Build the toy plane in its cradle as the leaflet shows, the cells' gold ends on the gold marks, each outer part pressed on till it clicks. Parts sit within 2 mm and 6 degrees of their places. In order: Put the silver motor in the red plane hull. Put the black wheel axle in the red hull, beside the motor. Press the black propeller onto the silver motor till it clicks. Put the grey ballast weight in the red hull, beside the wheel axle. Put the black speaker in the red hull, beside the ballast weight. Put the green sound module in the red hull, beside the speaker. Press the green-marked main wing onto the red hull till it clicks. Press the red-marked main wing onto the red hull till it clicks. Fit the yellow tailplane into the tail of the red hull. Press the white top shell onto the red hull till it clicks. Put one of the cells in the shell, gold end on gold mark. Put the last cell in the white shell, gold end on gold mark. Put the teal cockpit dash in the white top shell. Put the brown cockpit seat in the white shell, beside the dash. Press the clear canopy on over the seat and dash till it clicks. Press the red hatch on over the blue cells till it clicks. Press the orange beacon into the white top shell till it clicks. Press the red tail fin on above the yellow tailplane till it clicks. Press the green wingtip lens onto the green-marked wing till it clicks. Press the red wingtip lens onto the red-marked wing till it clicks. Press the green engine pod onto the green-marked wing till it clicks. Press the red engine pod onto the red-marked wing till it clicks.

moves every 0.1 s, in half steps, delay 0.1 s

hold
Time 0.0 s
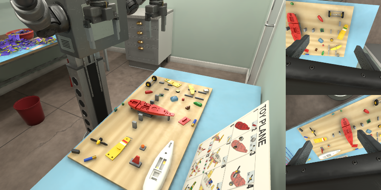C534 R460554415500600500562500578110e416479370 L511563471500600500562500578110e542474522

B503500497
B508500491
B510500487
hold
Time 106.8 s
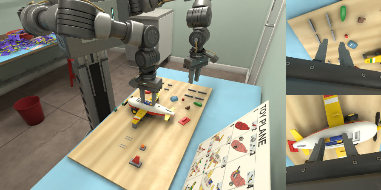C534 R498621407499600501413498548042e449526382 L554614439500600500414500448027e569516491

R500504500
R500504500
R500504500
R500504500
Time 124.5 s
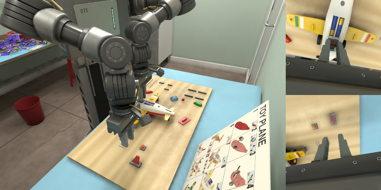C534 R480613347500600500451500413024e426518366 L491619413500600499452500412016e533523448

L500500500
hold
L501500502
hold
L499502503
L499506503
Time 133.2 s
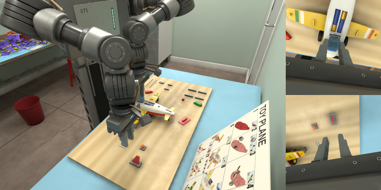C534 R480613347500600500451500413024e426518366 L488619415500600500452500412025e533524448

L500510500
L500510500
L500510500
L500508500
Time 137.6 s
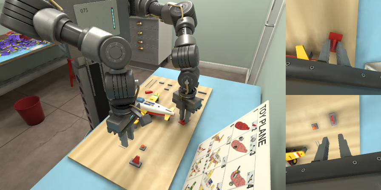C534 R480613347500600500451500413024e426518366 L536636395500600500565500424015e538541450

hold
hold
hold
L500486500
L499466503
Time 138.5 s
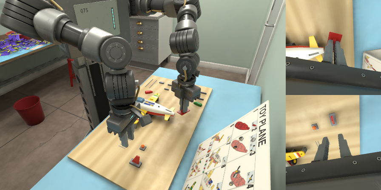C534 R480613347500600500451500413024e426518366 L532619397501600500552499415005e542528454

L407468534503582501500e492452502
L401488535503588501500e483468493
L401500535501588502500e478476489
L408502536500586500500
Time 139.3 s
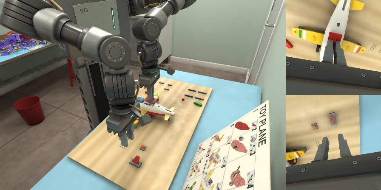C534 R480613347500600500451500413024e426518366 L499616409500600500453500412005e535518450

L499508503
hold
L500500500
hold
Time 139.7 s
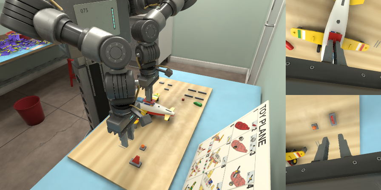C534 R480613347500600500451500413024e426518366 L499617410501600500452500412005e535519450

hold
hold
L500504500
L500508500
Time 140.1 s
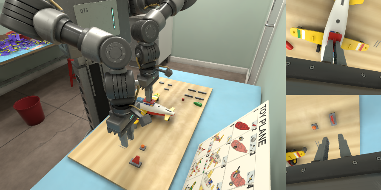C534 R480613347500600500451500413024e426518366 L499618409501600500452500412005e534519450

L500510500499500498500
L497508499
L497506499
hold
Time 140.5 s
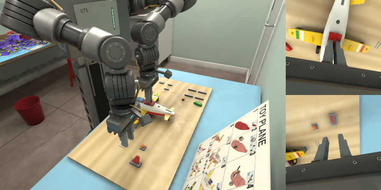C534 R480613347500600500451500413024e426518366 L498619409501600499452500412005e534520449

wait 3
L501500502
L503504501
L503508501
L500510500
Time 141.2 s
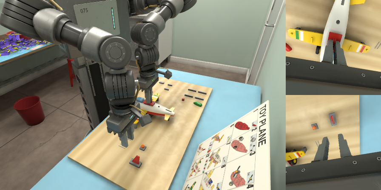C534 R480613347500600500451500413024e426518366 L499620409501600499452500412005e534521449

L500510500
L500508500
L500508500
L500508500497500499500
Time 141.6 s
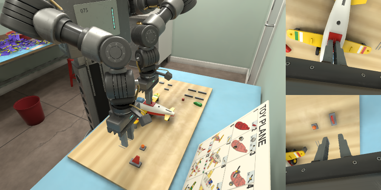C534 R480613347500600500451500413024e426518366 L499621409501600500452500412005e534522449

hold
hold
hold
L500506500500500500514
L500500500500500500508
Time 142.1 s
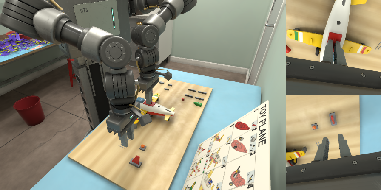C534 R480613347500600500451500413024e426518366 L499621409501600499452499412005e534522449

L501482502
R501500502 L504460503
R508508511 L518456513
R521522523 L537470528500500500511
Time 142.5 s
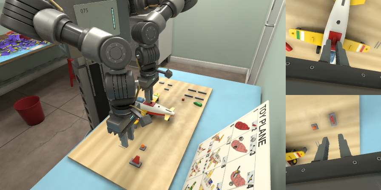C534 R480614347500600500451500413024e426518366 L499616409501600499452499412013e536517451

R543552543 L567486546
R560576557 L593494559
R551572552 L605500569e581488579
R531544533 L604502572e574488583
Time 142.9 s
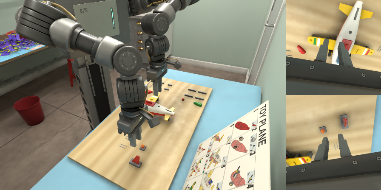C534 R489626356500600500451500413024e436528371 L514613420501600499452499412024e551515464

R512520514 L602498572e569492588
L603498570e565496592
L606500571503500501500e560498595
R500500500 L609502573e552498597
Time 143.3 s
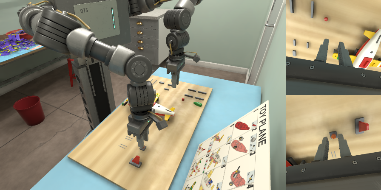C534 R491630359500600500451500413024e438531372 L536613435501600499452499412024e565514484

L610500575
L607500577
L601500575500502500500e536518601
L592502566e528526587
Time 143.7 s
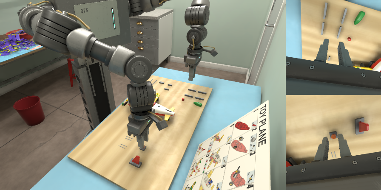C534 R492630359500600500451500413024e438531372 L559613450500600499452499412024e573515505

L567502548502500499500
L538500525
L514498509
L503498501
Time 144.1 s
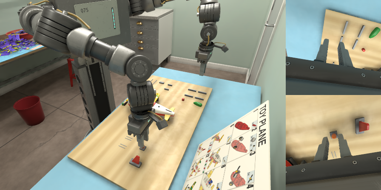C534 R492630359500600500451500413024e438530372 L571614459500600500451500413024e576517514

hold
hold
R499506503
R495516503
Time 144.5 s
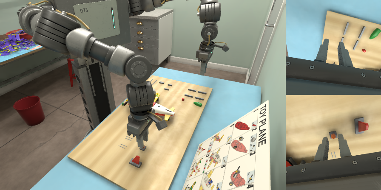C534 R492630359500600500451500413024e438531372 L571614459500600500451500413024e576517514

R495524503500498500500
R496526502
R499520503
R501512502
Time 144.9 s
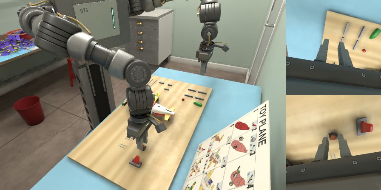C534 R491635359500600500452500412024e438534372 L571614459500600500451500413024e576517514

hold
hold
R498500501500500500483
hold
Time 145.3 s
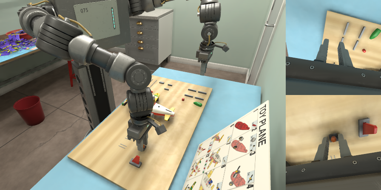C534 R491635360500600500452500412024e438534372 L571614459500600500451500413024e576517514

R500500500
hold
hold
hold
R500484500
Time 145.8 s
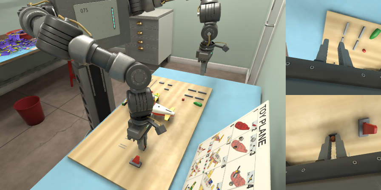C534 R491636360500600500452500412012e438535372 L571614459500600500451500413024e576517514

R502462504
R510428519
R519410544
R532426576
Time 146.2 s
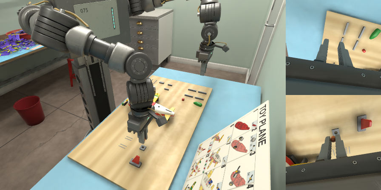C534 R493623364500600500452500412012e437525372 L571614459500600500451500413024e576517514

R542460604501502502500
R551486620
R553498621
R550502616500500500500
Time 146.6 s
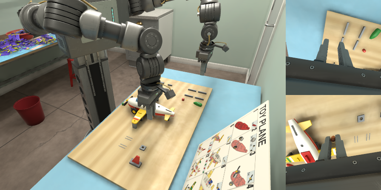C534 R503618387500600500451500413012e447523380 L571614459500600500451500413024e576517514

R545502605e552502556
R531500574
R518500542
R508500516
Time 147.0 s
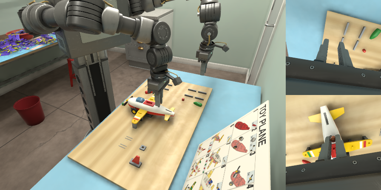C534 R510618403500600499451499413012e455523389 L571614460500600500451500413024e576517514

hold
hold
hold
R496504500
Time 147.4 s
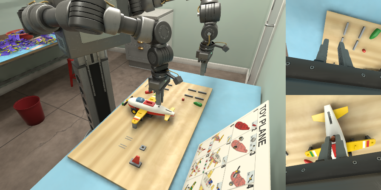C534 R510618404500600500451500413012e455523390 L571614459500600500451500413024e576517514

R494510501
R493512499
R496510497
hold
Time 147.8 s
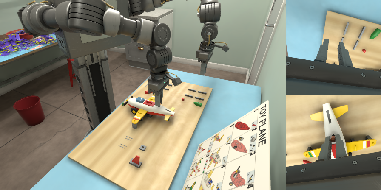C534 R509620404500600500451500413012e455525389 L571614459500600500451500413024e576517514

hold
hold
R498502501
R498504501499500498500
R501506502
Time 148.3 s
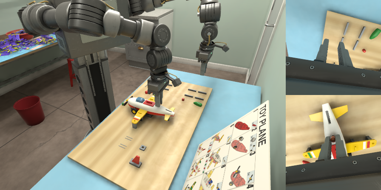C534 R509621404500600500451500413012e455525389 L571614459500600500451500413024e576517514

R501506502
R500508500
R500508500
R500506500
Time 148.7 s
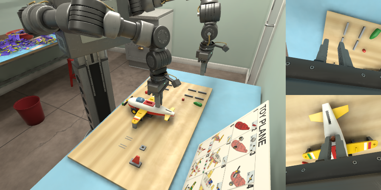C534 R509622404500600499451500413012e455526389 L571614459500600500451500413024e576517514

R500506500
R500506500
R500506500
hold
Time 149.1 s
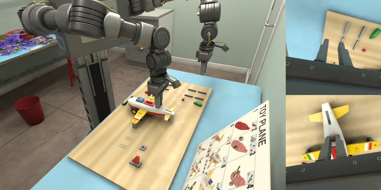C534 R509623404500600499451500413012e455527389 L571614459500600500451500413024e576517514

hold
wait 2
R500504500500500500515
R498502501500500500507
R498494501
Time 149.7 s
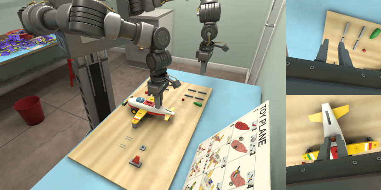C534 R509623404500600499451500413021e455527389 L571614459500600500451500413024e576517514

R499484498
R500472500
R497468499
R491478480
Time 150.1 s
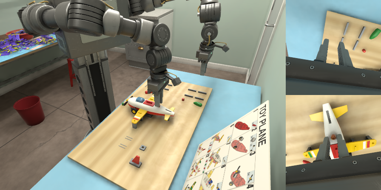C534 R509618404500600499451500413019e454523389 L571614459500600500451500413024e576517514

R484490452500500500497
R471500416500500500507 L499500498
R457502385
R448506369
